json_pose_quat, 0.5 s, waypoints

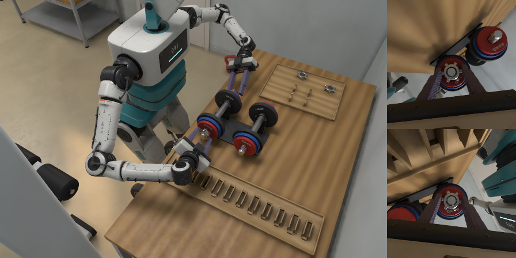R 371 -179 85, -20 91 -36, -85 2 52, 55. L 379 109 85, 20 -91 -37, 86 -2 52, 55. Base. Camera 713 -831 988, -33 56 -76, 87 49 -1
{"right": {"position": [0.371, -0.179, 0.085], "rotation": [0.208, -0.463, 0.684, 0.524], "gripper": 0.055}, "left": {"position": [0.379, 0.109, 0.085], "rotation": [0.521, 0.684, 0.465, -0.211], "gripper": 0.055}, "base": [0.000, 0.000, 0.000]}

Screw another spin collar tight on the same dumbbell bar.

{"right": {"position": [0.373, -0.177, 0.086], "rotation": [0.087, -0.358, 0.709, 0.601], "gripper": 0.045}, "left": {"position": [0.379, 0.107, 0.084], "rotation": [0.600, 0.710, 0.359, -0.087], "gripper": 0.046}}
